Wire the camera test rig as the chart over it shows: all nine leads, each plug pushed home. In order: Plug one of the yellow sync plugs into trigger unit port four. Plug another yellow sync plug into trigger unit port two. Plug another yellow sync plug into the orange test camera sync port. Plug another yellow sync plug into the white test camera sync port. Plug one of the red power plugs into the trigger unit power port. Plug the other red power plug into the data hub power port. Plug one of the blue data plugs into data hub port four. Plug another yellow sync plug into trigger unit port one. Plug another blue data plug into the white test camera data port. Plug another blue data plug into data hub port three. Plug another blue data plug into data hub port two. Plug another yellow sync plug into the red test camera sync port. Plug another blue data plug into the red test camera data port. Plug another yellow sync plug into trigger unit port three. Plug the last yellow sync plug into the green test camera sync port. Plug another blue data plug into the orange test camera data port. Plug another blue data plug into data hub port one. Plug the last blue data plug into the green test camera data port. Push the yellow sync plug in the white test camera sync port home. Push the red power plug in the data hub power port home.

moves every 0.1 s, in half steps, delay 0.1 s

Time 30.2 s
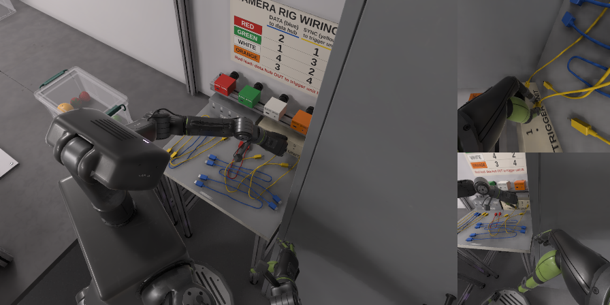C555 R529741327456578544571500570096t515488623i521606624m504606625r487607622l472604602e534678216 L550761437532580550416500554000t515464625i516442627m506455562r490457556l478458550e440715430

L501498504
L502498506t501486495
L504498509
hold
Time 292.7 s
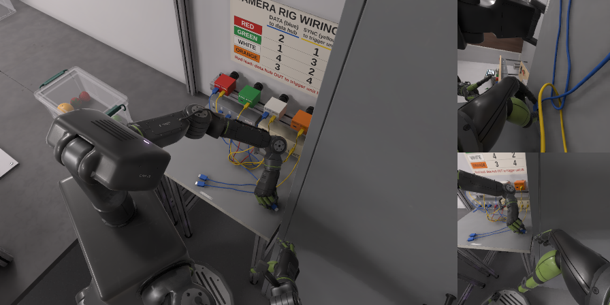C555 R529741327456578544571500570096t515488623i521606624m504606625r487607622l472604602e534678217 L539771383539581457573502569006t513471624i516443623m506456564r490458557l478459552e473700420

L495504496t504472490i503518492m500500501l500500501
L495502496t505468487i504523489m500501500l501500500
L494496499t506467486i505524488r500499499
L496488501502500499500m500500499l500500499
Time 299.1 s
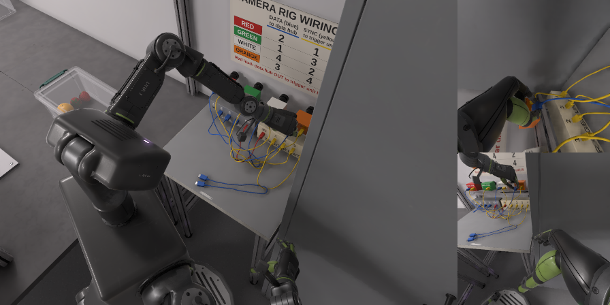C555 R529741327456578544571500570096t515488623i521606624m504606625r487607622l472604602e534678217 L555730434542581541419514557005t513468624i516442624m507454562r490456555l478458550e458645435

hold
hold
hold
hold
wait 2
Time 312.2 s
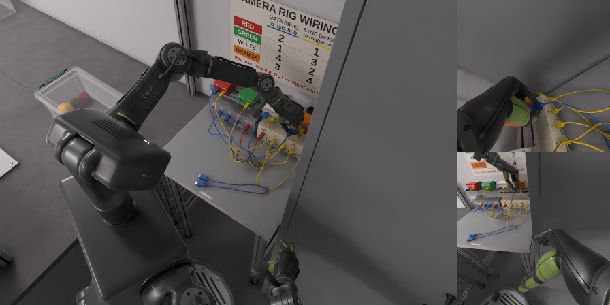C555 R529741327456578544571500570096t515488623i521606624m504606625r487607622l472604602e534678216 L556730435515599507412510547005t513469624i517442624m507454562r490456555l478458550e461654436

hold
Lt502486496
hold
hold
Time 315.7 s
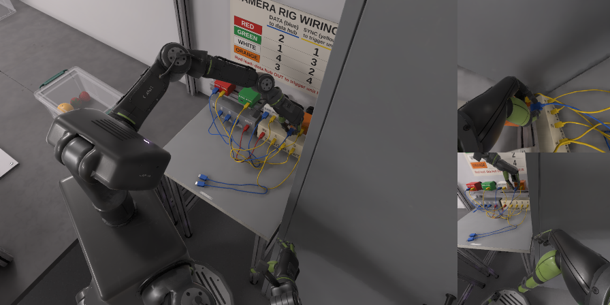C555 R529741327456578544571500570096t515488623i521606624m504606625r487607622l472604602e534678216 L556730435515599507412510547005t512468624i517442624m507454562r490456555l478458550e461654436

hold
hold
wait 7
Lt504486496
hold
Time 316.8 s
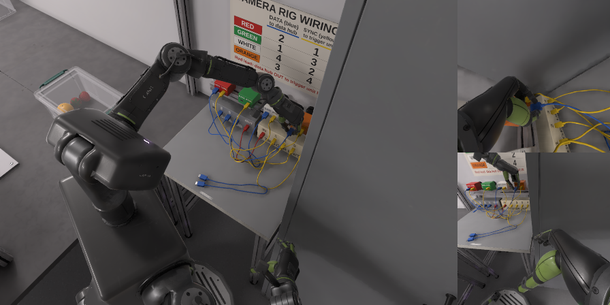C555 R529741327456578544571500570096t515488623i521606624m504606625r487607622l472604602e534678216 L556730435515599507412510547005t512468624i517442624m507454562r490456555l478458550e461654436

hold
hold
hold
hold
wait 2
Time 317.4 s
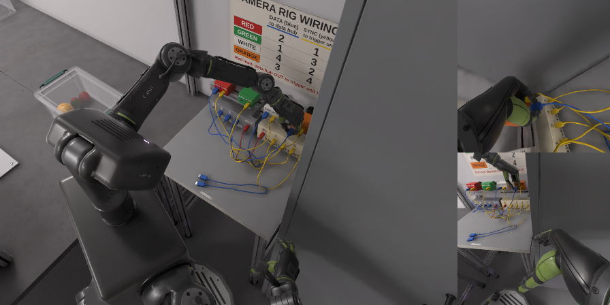C555 R529741327456578544571500570096t515488623i521606624m504606625r487607622l472604602e534678216 L556730435515599507412510547005t513469624i517442624m507454562r490456555l478458550e461654436

hold
hold
hold
hold
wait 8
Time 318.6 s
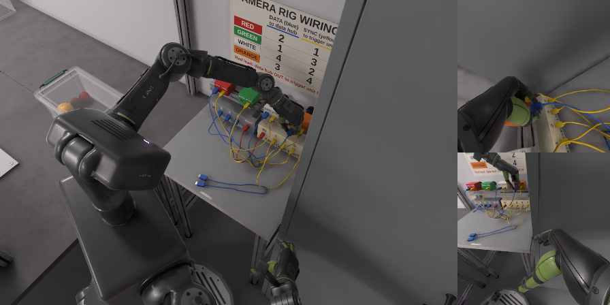C555 R529741327456578544571500570096t515488623i521606624m504606625r487607622l472604602e534678216 L556730435515599507412510547005t513469624i517442624m507454562r490456555l478458550e461654436

hold
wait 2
L494498492503502500500
L490498478507504503500t503485495i502513495e499490498
L484498460512508506500e499482496
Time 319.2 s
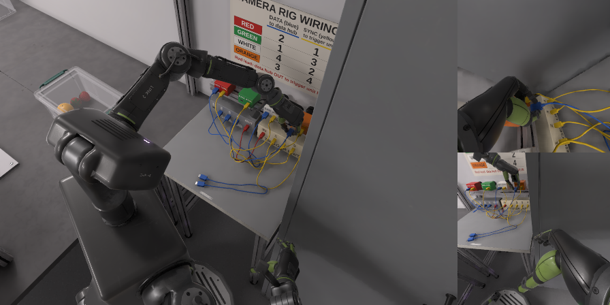C555 R529741327456578544571500570096t515488623i521606624m504606625r487607622l472604602e534678216 L556730434514599509413508548005t513469624i517442624m507454562r490456555l478458550e461654436

L481500448515512507500e504478492
L484512438516520506500t503483494i502515494e510488490
L486524434515526504500t503485495i501513495e513506494
L492530432513530501500e517522496
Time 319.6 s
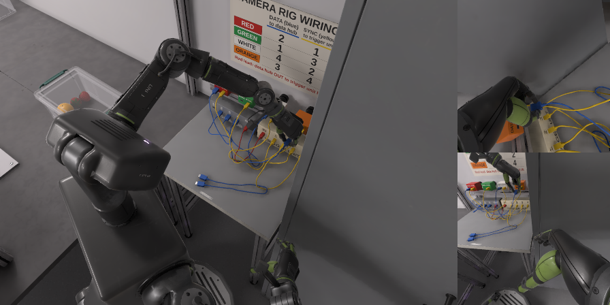C555 R528741327456578544571500570096t515488623i521606624m504606625r487607622l472604602e534678216 L552732422511598518419499558005t513468624i518442624m507454562r490456555l478458550e461650434

L496532432513534501500t503485496e521532495
L495536433512534499500
L491538435509534499500
L487546436507536495500
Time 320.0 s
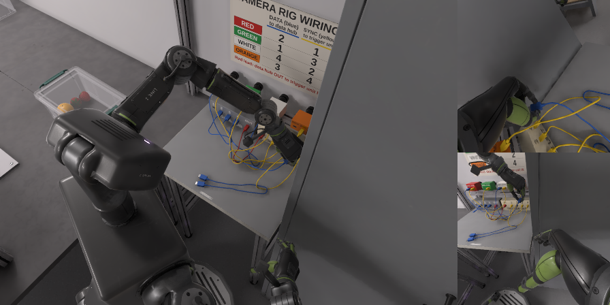C555 R529741327456578544571500570096t515488623i521606624m504606625r487607622l472604602e534678216 L552739410516596523433493574005t513468624i517442624m507454562r490456555l478458550e466655433

L485554440503536493500
L482560442500534493500
L479562446498534494500t503483494i502515494e506564498
L479560449495532493500t503484495i502514495e505568497
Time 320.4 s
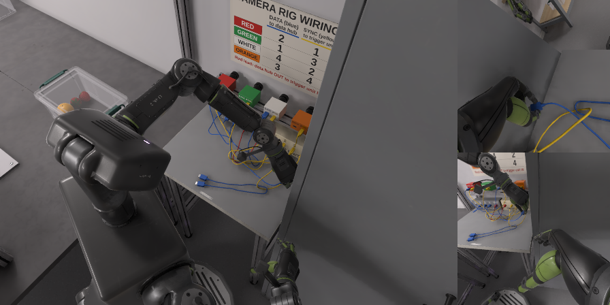C555 R529741327456578544571500570096t515488623i521606624m504606625r487607622l472604602e534678216 L549753394526594520458493590005t512468624i517442624m507454562r490456555l478458550e468665432

L481556455495526493500t503483494i502515494
L483552468494516492500t504480493i503519492
L483546480495508489500t504481494i503517493
L488540489496502483500t504480493i503519492
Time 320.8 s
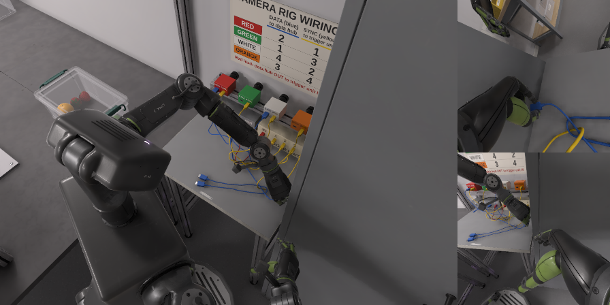C555 R529741327455578544571500570096t515488623i521606624m504606625r487607622l472604602e534678216 L546765386534593512473498596005t512468624i516442624m507454562r490456555l478458550e468678432

L491532494498502477500t504485496i503514495
L494524499502500472500t504484495i503515494
L494518499506500467500
L492512499506500464500t505480493i502518492
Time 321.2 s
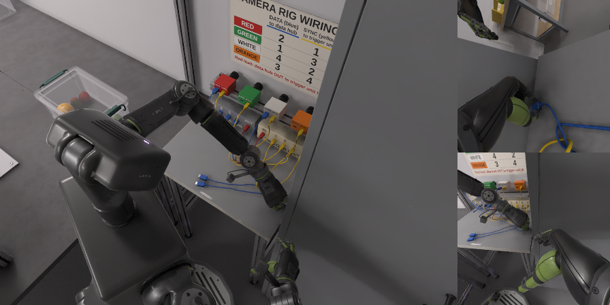C555 R529741327456578544571500570096t515488623i521606624m504606625r487607622l472604602e534678216 L546771384548587511474502597004t511468624i517443624m507454562r490456555l478458550e464687433

L491510501506498467500t505479492i503519492e497498502
L494508502504498475500t505476490i504521490e502498499
L496506501503498483500t506473488i505525487e503502498
L497504502501500492500t507470486i506528485
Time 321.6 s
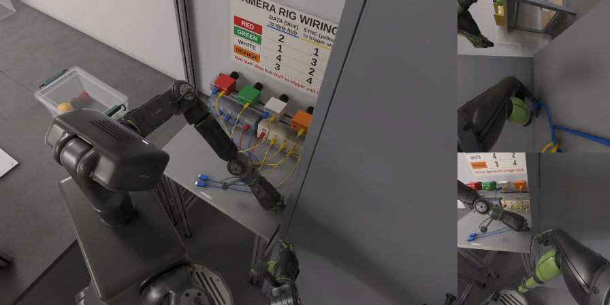C555 R528741327456578544571500570096t515488623i521606624m504606625r487607622l472604602e534678217 L545771384568572515474504597001t511465623i516445623m507454562r490456555l478458550e462687434

L497504502502500499500
hold
Li506528484
L498502501t506476491i504522489
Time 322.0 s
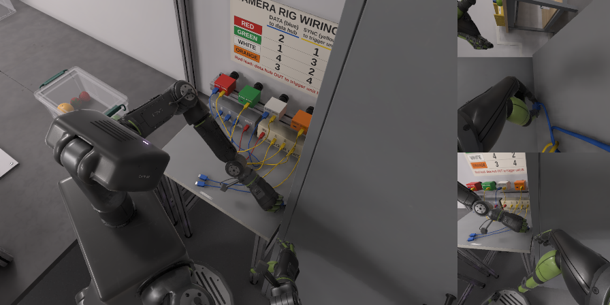C555 R529741327456578544571500570096t515488623i521606624m504606625r487607622l472604602e534678217 L545772384570569515474505597002t510466623i516444624m507454562r490456555l478458550e462687434

L499502498500506500500t502491497i501508497e491512501
L498504501500512500500t501500500i499499500e487518502
L499504506501512502500t502501499i499496500
L496502505501510502500t502501499i500496500
